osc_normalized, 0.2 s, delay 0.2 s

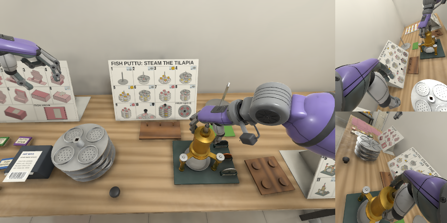R 369 -122 206, -1 0 -100, 63 78 -1, 59, tips 13 10 124, 24 84 125, 6 84 125, -10 42 57. L 449 355 364, 0 0 -100, -64 77 0, 52, tips 15 -13 125, 24 -80 125, 6 -80 125, -10 -40 66. Base. Head 0 48. Camera 98 -1 621, 67 0 -74, 0 -100 0

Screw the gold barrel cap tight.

[0.001, -0.001, 0.002, 0.005, -0.007, -0.544, 0.08, -0.006, -0.061, 0.015, -0.001, 0.027, 0.003, -0.001, 0.028, 0.005, 0.000, 0.008, -0.007, 0.000, 0.000, 0.000, 0.000, 0.000, 0.000, -0.08, 0.000, 0.000, 0.000, 0.000, 0.000, 0.000, 0.000, 0.000, 0.000, 0.000, 0.000, 0.000, 0.000, 0.000, 0.000, 0.000, 0.000]
